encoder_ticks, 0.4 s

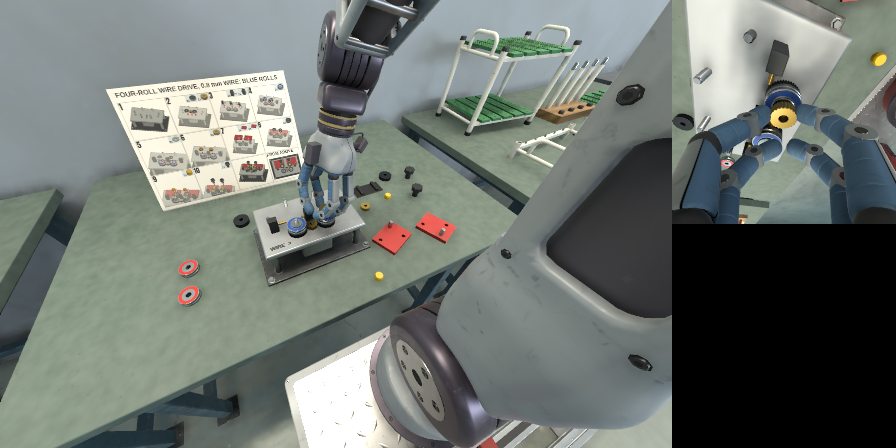R joints 2 -3 132 17 58 146, 624 54 131, -10 26 -96, -93 -37 0, 20, tips 18 -18 147, 18 18 147, -18 10 144, -18 -10 144. Torso joints 292. Base. Head -24 48. Camera 316 158 443, 61 -27 -74, -41 -91 0
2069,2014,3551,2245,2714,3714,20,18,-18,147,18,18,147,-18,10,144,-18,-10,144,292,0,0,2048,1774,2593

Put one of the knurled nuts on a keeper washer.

2078,1974,3592,2284,2636,3982,5,18,-12,145,19,11,145,-18,10,145,-18,-10,145,292,0,0,2048,1772,2593
